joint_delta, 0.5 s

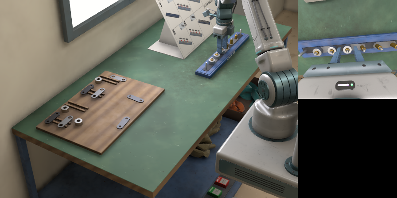R joints 40 44 -11 87 9 50 -54, 446 -430 50, -1 0 -100, -1 -100 0, 39. Torso joints 494. Base. Camera -254 1257 1058, 44 -69 -58, -85 -53 -2

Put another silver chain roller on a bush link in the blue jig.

R438429499558492515559505 B500500500
